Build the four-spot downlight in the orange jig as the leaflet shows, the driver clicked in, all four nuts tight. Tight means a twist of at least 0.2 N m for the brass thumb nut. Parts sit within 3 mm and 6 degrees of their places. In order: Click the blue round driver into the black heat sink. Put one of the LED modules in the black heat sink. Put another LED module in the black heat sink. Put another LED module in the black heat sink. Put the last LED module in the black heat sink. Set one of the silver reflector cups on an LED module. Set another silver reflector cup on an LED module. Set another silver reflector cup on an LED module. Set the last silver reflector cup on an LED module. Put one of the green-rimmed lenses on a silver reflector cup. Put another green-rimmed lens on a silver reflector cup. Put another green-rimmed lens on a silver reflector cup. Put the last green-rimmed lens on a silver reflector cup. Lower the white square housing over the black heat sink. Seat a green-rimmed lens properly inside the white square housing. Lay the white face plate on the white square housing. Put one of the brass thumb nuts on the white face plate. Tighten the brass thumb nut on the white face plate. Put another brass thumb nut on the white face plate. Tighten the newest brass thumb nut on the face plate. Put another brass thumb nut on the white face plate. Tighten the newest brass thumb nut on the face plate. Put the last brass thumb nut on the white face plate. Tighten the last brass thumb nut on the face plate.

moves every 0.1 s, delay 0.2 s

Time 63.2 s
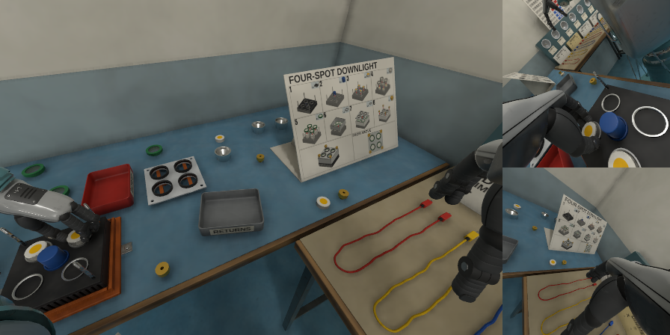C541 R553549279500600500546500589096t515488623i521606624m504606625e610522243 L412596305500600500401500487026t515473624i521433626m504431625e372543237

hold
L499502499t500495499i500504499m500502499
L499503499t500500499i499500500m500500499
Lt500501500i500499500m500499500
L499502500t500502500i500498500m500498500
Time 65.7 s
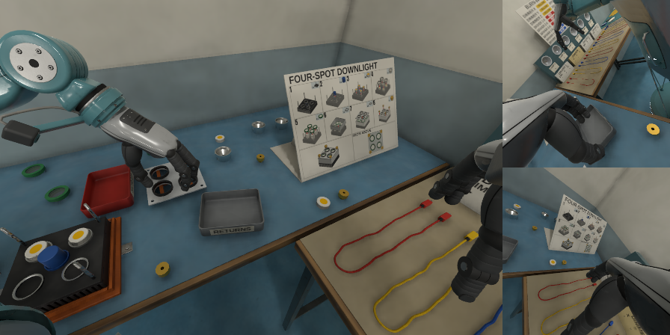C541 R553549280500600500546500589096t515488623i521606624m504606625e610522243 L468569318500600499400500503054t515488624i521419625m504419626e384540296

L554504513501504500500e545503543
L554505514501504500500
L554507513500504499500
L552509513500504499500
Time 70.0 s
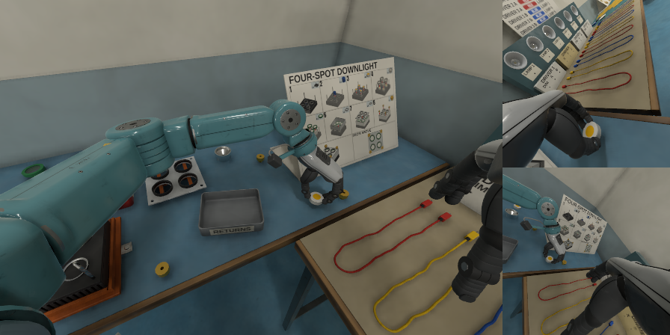C541 R553549279500600500546500589096t515488623i521606624m504606625e610522243 L538597334500600500405501532026t515475624i521434625m504434625e445555328

L453474483499508501500
L453475482499508501500
L453476483499508501500
L452477483499508501500
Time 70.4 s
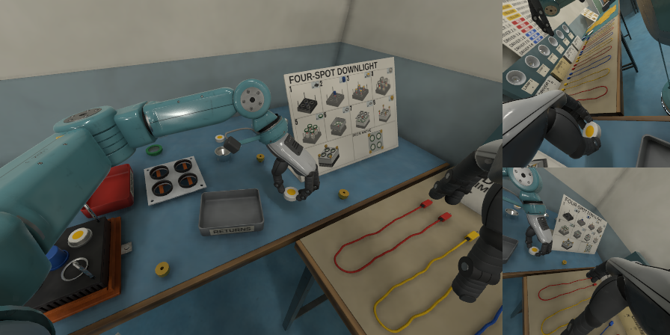C541 R553548279500600500546500589096t515488623i521606624m504606625e610521243 L521587328501600500409500541026t515475624i521434625m504434625e432551327

L451478483499508500500
L450479482499508500500
L450481481499509501500
L450483481499509501500
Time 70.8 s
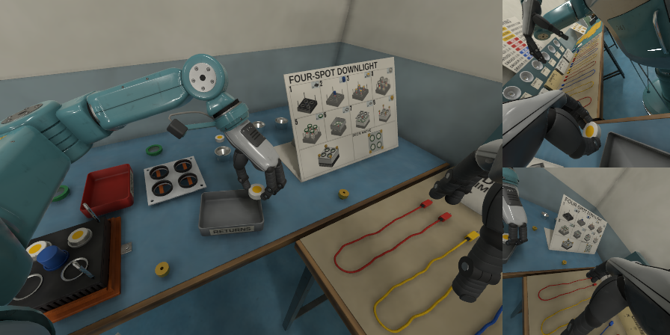C541 R553548279500600500546500589096t515488623i521606624m504606625e610521243 L501578321501600500414501551026t515475624i521434625m504434625e415548322

L451484481500508501500e461489473
L450485481499508501500e463488470
L449486481499508501500
L449488481499508500500
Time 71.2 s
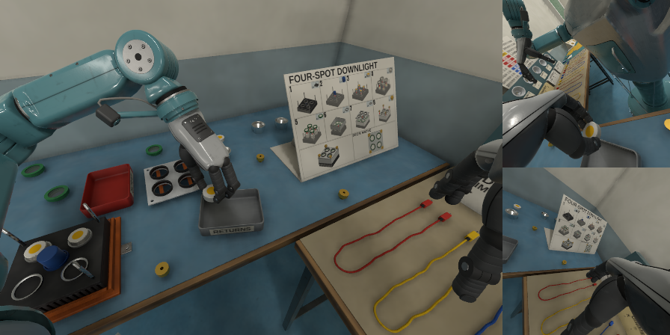C541 R553548279500600500546500589096t515488623i521606624m504606625e610521243 L480570313501600500420500561026t515475624i521434625m504434625e398544312

L449491480499508500500
L448493480499508501500
L447497481499508501500
L447502482500509501500
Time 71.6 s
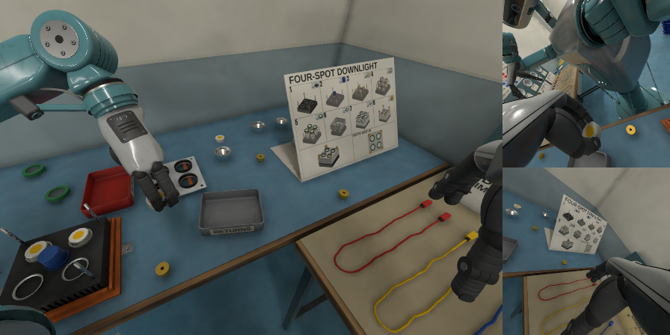C541 R553549280500600500546500589096t515488623i521606624m504606625e610522243 L456565304501600500429501570026t515475624i521434625m504434625e380539291

L449508482500509500500e482495449
L451513483499508500500e486497450
L455523484499508501500e491498455
L461533486500508501500e495498461
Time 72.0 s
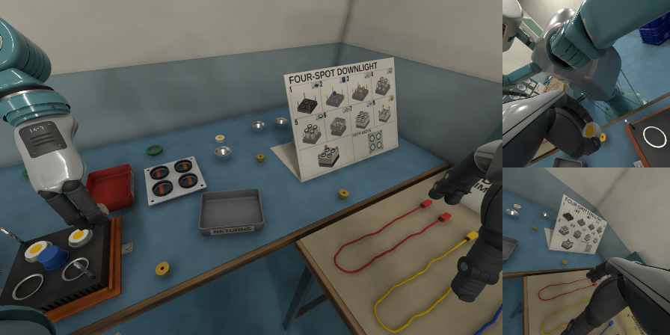C541 R553549280500600500546500589096t515488623i521606624m504606625e610522243 L437566297501600500437500577026t515475624i521434625m504434625e373536274

L471540489500508501500e497501472
L481542493500507501500t500489498
L490537496500505501500
L496528498500503501500
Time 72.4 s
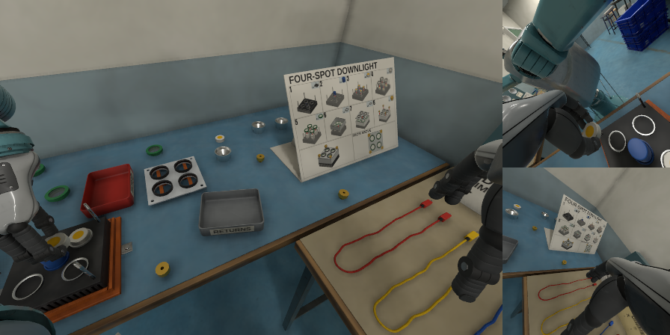C541 R553549280500600500546500589096t515488623i521606624m504606625e610522243 L421579291501600500446501584026t515475624i521434625m504434625e371536257

L499516500500502500500
L500508501
hold
hold
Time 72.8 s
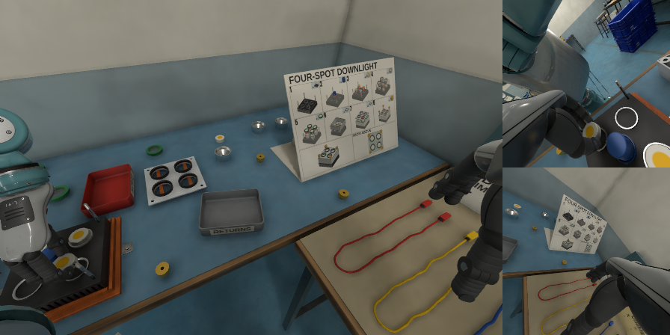C541 R553549280500600500546500589096t515488623i521606624m504606625e610522243 L419591290500600499450501587026t515475624i521434625m504434625e371536256

hold
L501502501
L501505503
L501507503
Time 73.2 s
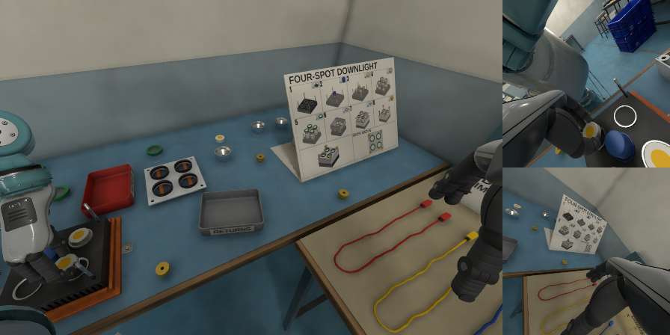C541 R553549280500600500546500589096t515488623i521606624m504606625e610522243 L419592290500600499450501587026t515475624i521434625m504434625e371536256

L500506501
L500506500
L500506500
L500505501
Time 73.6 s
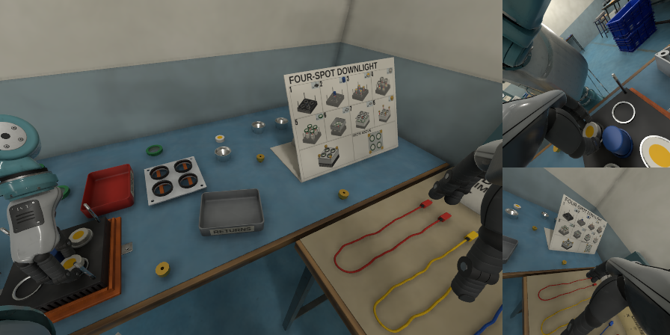C541 R553549280500600500546500589096t515488623i521606624m504606625e610522243 L419594291500600499450501587026t515475624i521434625m504434625e371536258

L500503500
hold
hold
hold
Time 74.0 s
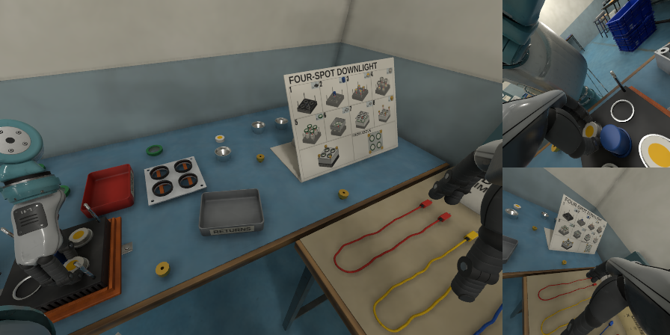C541 R553549280500600500546500589096t515488623i521606624m504606625e610522243 L419596291500600499450501587026t515475624i521434625m504434625e371536258

L499501501t500494499i500504499m500502499
Lt501500500i500501500m500501500
L498501501t500501500i500499500m500499500
Lt500502500i500499500m500499500
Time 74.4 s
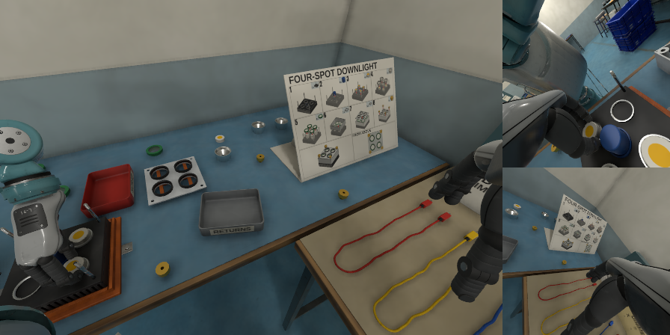C541 R553549280500600500546500589096t515488623i521606624m504606625e610522243 L419596291500600499450501587027t515475624i521433625m504433626e371536258

L499500501t500503500i500498500m500498500
L500499500t500503500i500498500m500497500
L500498500t500507500i500492500m500490500
L500495500t500505500m501492500
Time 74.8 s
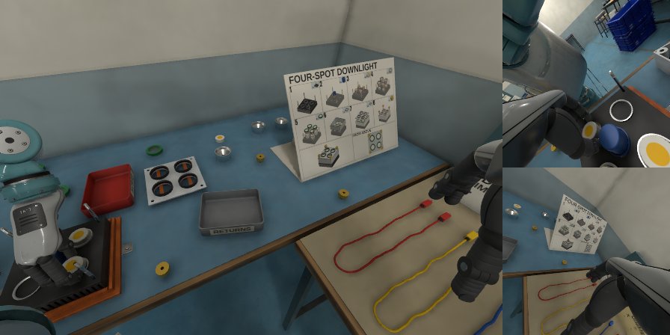C541 R553549280500600500546500589096t515488623i521606624m504606625e610522243 L419596291500600499450501587033t515478624i522430626m503430626e371536258

L500482501m501495500
L500468502500499500500e500502498
L502461506500493500500t501505501i500495500m500496500e500502499
L505461513500487500500e500500504
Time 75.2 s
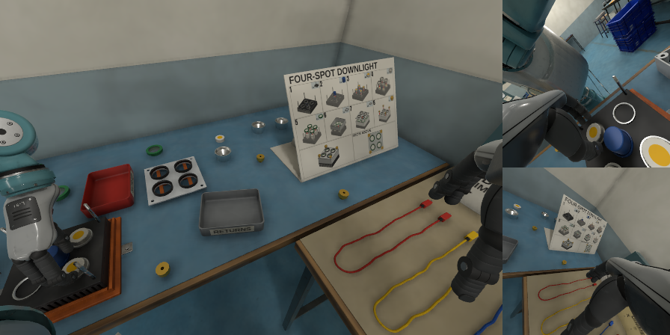C541 R553549280500600500546500589096t515488623i521606624m504606625e610522243 L419591291500600500450500587045t515483624i522423626m504423626e371536258

L509468522500483500500t500504500e502499515
L513477529500481500500
L516485535499481500500
L516490537500481500500
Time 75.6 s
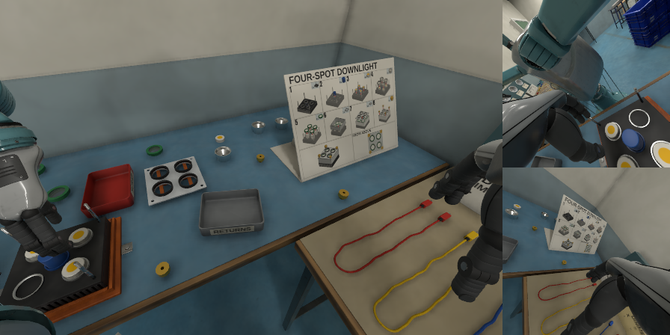C541 R553549280500600500546500589096t515488623i521606624m504606625e610522243 L421576298500600500435500576053t515488625i522419626m504419626e371536260

L517495538500481500500
L518498539500481500500
L517500540501481500500
L517502539501481500500
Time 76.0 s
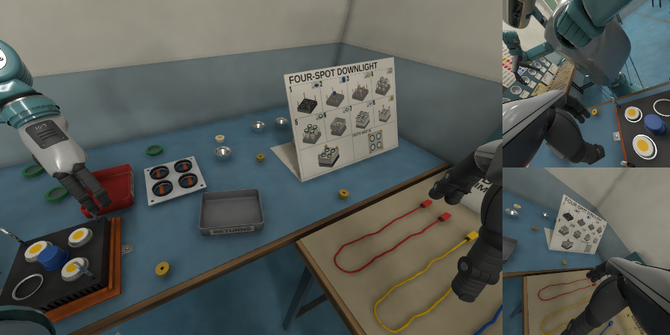C541 R553549280500600500546500589096t515488623i521606624m504606625e610522243 L429572316500600499415500552054t515488624i522419626m504419626e373536274

L517503538501481500500
L517505538501481500500
L516506538501481500500
L516506538501481500500
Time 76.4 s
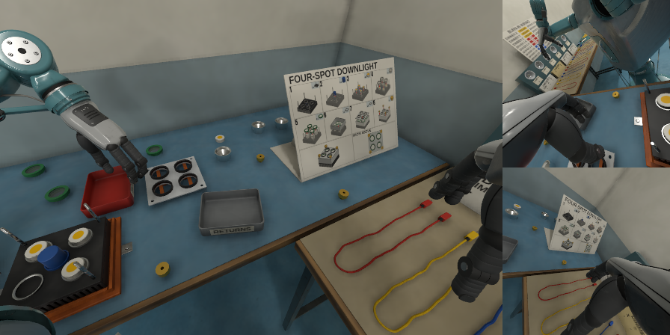C541 R553549280500600500546500589096t515488623i521606624m504606625e610522243 L436573330500600499405500530054t515488624i522419626m504419626e376538282

L517507538501481500500
L517508538501481500500
L516509538501481500500
L516509537501481500500
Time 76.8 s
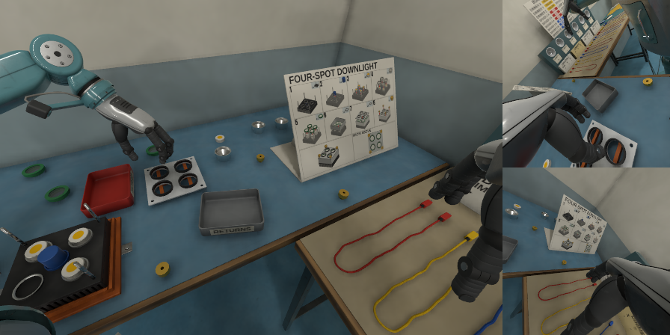C541 R553549280500600500546500589096t515488623i521606624m504606625e610522243 L442576346500600499400500503054t515488624i522419626m504419626e380540291

L517510537501481500500
L517511537501481500500
L517511538501481500500e516503519
L516511539501481500500e518503519
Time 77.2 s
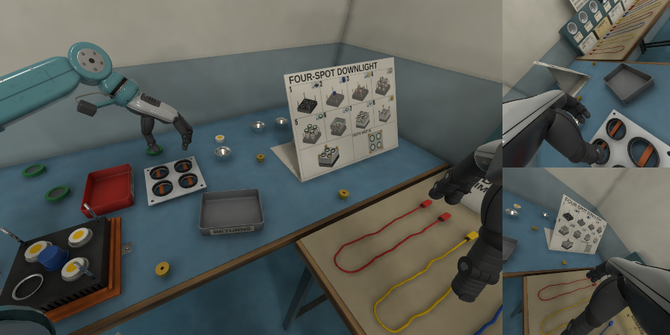C541 R553549280500600500546500589096t515488623i521606624m504606625e610522243 L450580362500600499403500475054t515488624i522419626m504419626e386543300

L516510539502481501500
L516512538501481501500
L516513538501481501500
L516513537501481500500
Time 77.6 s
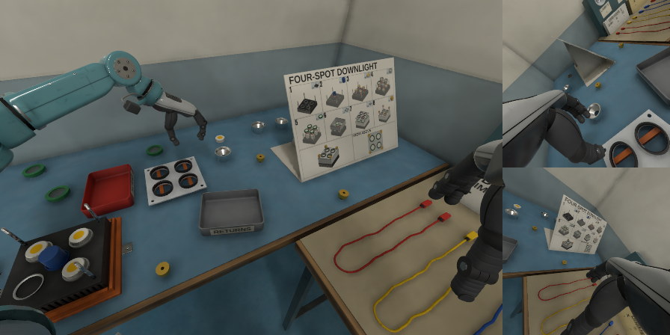C541 R553549280500600500546500589096t515488623i521606624m504606625e610522243 L457584378500600499414500450054t515488624i522419626m504419626e394545308

L516514537501481500500
L515514537501481501500
L515515536501481501500
L514516534501481501500
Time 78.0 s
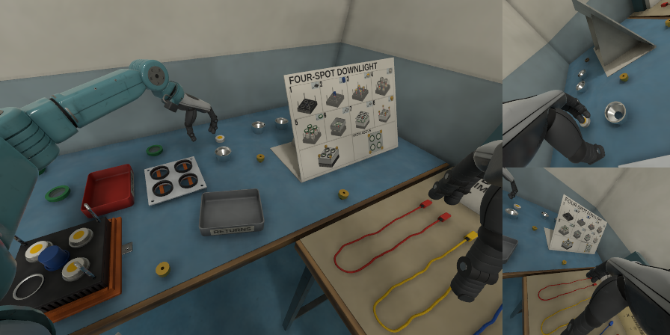C541 R553549280500600500546500589096t515488623i521606624m504606625e610522243 L464591396501600498433499426054t515488624i522419626m504419626e409549319

L512515532502482501500
L511514529502484501500
L509514523501488501500
L507514515501492500500
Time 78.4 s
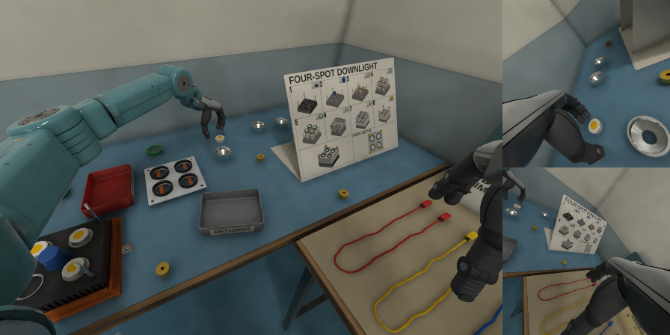C541 R553549280500600500546500589096t515488623i521606624m504606625e610522243 L469596407501600499452499412054t515488624i522419626m504419626e420550324

L503510508501496500500
L500506503
Le500497501
hold
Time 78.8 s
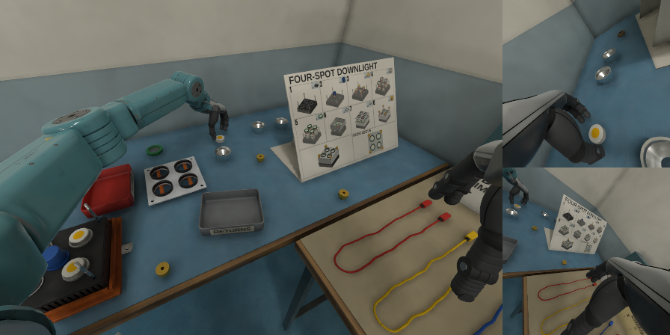C541 R553549280500600500546500589096t515488623i521606624m504606625e610522243 L472601413501600499461500408054t515488624i522419626m504419626e430552326

hold
L500501500
hold
L500503501
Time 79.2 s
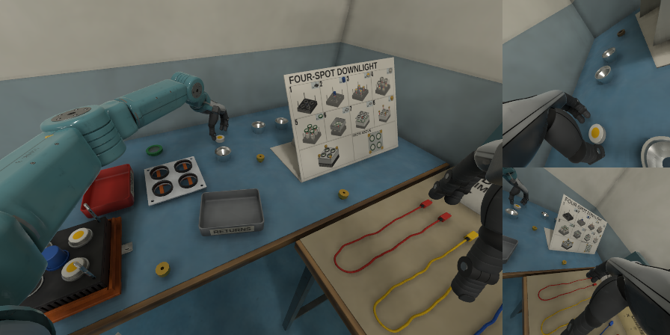C541 R553549280500600500546500589096t515488623i521606624m504606625e610522243 L471601413501600500461500408054t515488624i522419626m504419626e430551327

L500507502
L501510503
L501511502
L501509501t500493500i499506500m500506500
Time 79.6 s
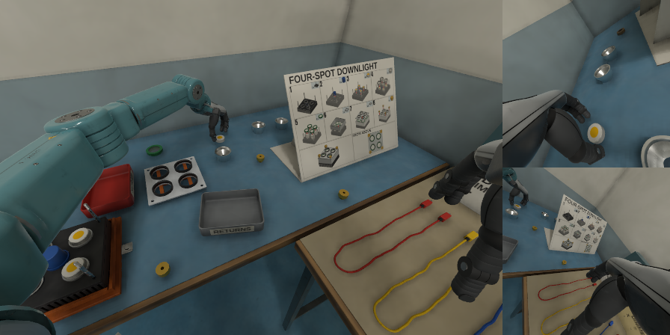C541 R553549280500600500546500589096t515488623i521606624m504606625e610522243 L471604414500600500461500408054t515488624i522419626m504419626e431552327

L499507501t500488500i499511500m500512500
L500504500t500487500i500512500m500513500
L500502500t500490500i500506500m500506500
Lt500497500i500506500m500505500
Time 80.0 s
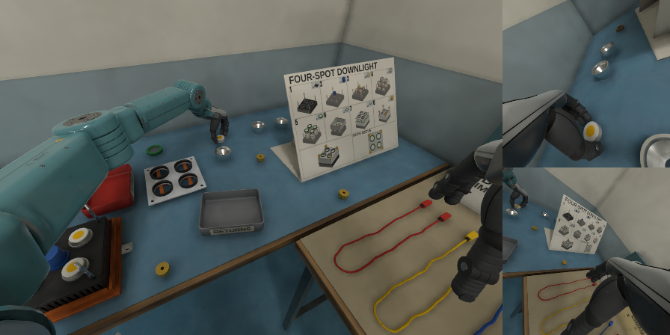C541 R553549280500600500546500589096t515488623i521606624m504606625e610522243 L472607414501600500461500408034t515478624i521428626m504429626e432554327

Lt500501499i500502499m500502499
Lt500496499i500505499m500503499
Lt501490497i500506498m500503498
Lt501488498i500506499m500503499
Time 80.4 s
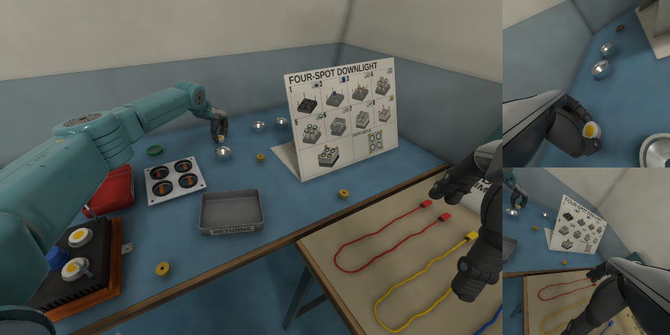C541 R553549280500600500546500589096t515488623i521606624m504606625e610522243 L472607414500600500461500408029t515477624i521432625m504433625e432554327

L500498498t501488498i500507499m500504499
L498489490500503500500t501489498
L495480479500508500500i499508498m500505499
L491477467500513500500
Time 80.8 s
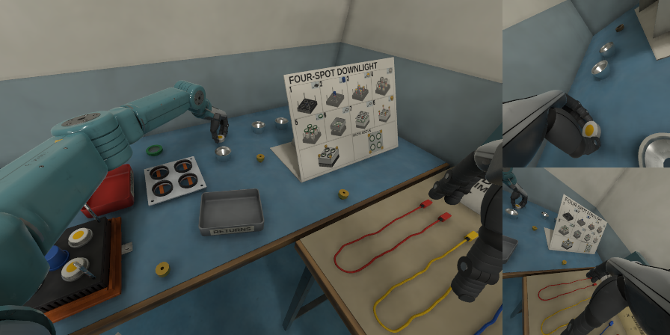C541 R553549280500600500546500589096t515488623i521606624m504606625e610522243 L471606412500600500460500409027t515475624i522432626m504433625e429553326

L489480458500517500500
L488482453500519500500
L487483452499520500500
L485484452499520500500
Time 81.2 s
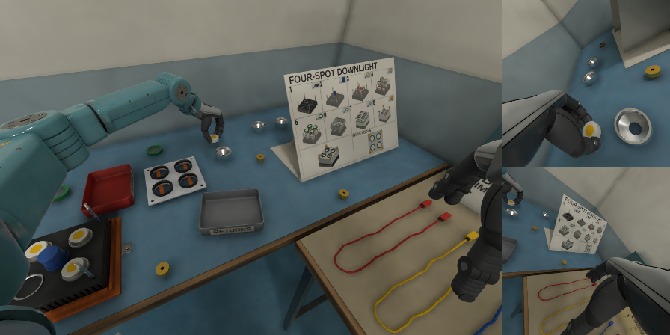C541 R553549280500600500546500589096t515488623i521606624m504606625e610522243 L468598399500600501443501418027t515475624i521433625m504433625e415551321

L484484452499520500500
L483485453498520500500
L482486454498520500500
L482488455499520500500
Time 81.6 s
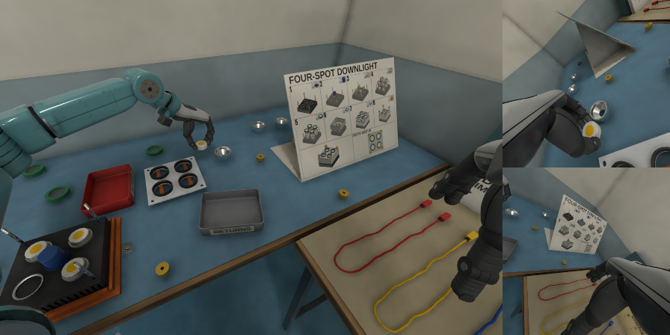C541 R553549280500600500546500589096t515488623i521606624m504606625e610522243 L461590377500600501420500440027t515475624i521433625m504433625e395548309

L482488455499520500500
L481489455499520500500
L479489455499521500500
L477490455499520499500
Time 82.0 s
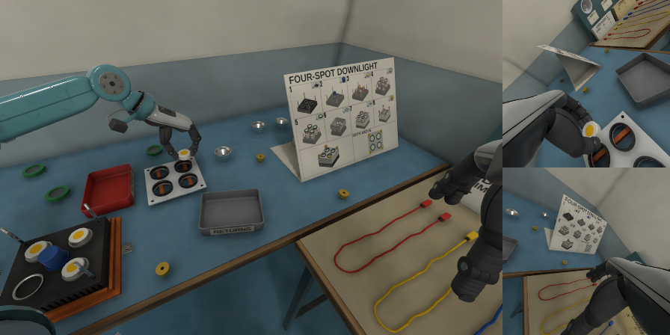C541 R553549280500600500546500589096t515488623i521606624m504606625e610522243 L453585358499600501407500464027t515475624i521433625m504433625e384543297

L476490455499520499500t499489497i500507498e482491469
L476491455499520500500
L476491456499520500500
L475492456498520500500
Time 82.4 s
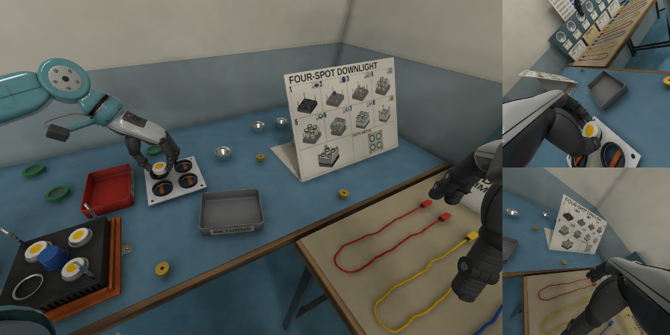C541 R553549279500600500546500589096t515488623i521606624m504606625e610522243 L443581339500600501400500492027t514475624i521433625m504433625e377538283

L475492457499520500500
L474494457499520500500
L472495458499520500500
L471497458499520500500e495500469
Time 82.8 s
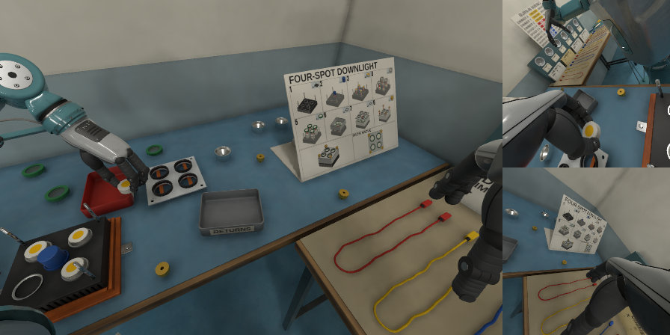C541 R553548279500600500546500589096t515488623i521606624m504606625e610522243 L434578323500600501401500517027t514475624i521433625m504433625e373536273

L470498458499520500500t502489498
L469501458499520500500
L469503459499520501500
L469507460499520501500
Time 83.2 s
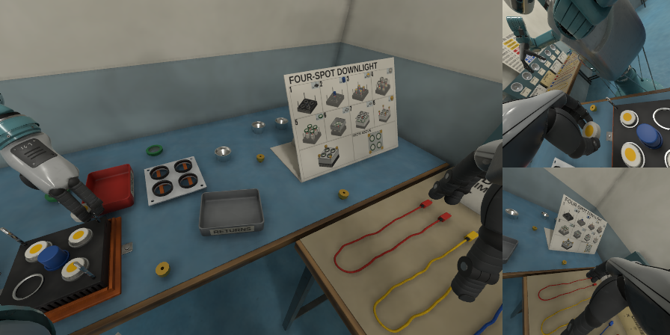C541 R553549280500600500546500589096t515488623i521606624m504606625e610522243 L422577305500600500410500544027t514475624i521433625m504433625e371535258

L469512462499520500500
L473519468499519500500e503495472
L477524475499518500500e504486481
L485525485499514501500e503484493
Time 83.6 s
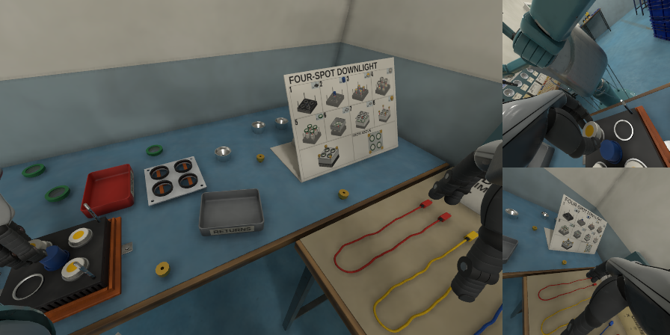C541 R553549280500600500546500589096t515488623i521606624m504606625e610522243 L410581289500600500426500567027t515475624i521433625m504433625e371535244

L492522493500509501500e501492500
L497515498e500498502
L499508499500501500500
hold
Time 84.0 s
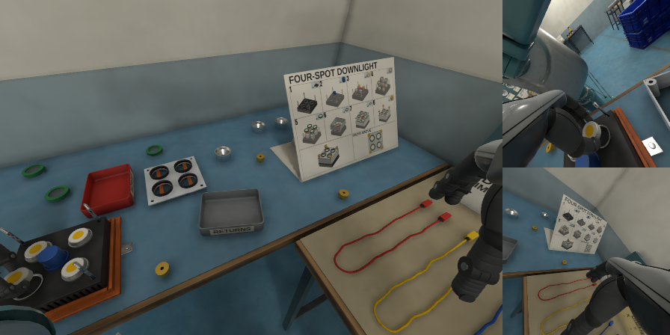C541 R553549280500600500546500589096t515488623i521606624m504606625e610522243 L404591283500600500439500579027t515475624i521433625m504433625e372530239

hold
L500500500
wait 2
L499502500
L497505501
L497506501
